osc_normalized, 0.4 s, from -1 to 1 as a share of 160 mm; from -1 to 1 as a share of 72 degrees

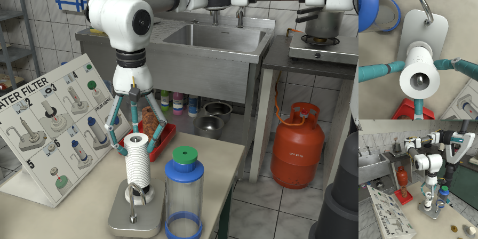R 507 97 182, 0 0 -100, 100 -6 0, 50, tips 0 -29 199, 28 17 199, -27 17 199. Camera 229 685 618, 25 -83 -49, -96 -29 0

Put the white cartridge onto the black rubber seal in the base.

[0.001, 0.000, -0.056, 0.000, 0.000, 0.000, 0.60, 0.000, 0.000, 0.000, 0.000, 0.000, 0.000, 0.000, 0.000, 0.000]
